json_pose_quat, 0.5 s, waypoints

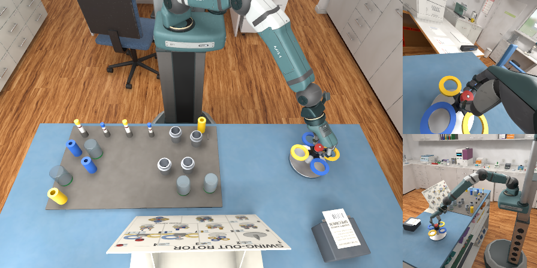R 591 532 121, -10 20 -97, 90 44 0, 20, tips 14 27 124, 23 61 125, 4 63 125. Base. Camera 1039 51 862, -56 5 -83, 2 100 4
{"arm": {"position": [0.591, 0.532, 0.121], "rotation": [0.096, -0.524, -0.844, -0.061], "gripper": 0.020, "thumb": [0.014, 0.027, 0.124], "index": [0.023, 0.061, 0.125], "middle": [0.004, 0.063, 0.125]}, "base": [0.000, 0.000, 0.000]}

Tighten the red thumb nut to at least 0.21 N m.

{"arm": {"position": [0.593, 0.530, 0.123], "rotation": [0.057, -0.474, -0.878, -0.031], "gripper": 0.032, "thumb": [0.013, 0.019, 0.124], "index": [0.024, 0.070, 0.125], "middle": [0.004, 0.071, 0.125]}, "base": [0.000, 0.000, -0.001]}
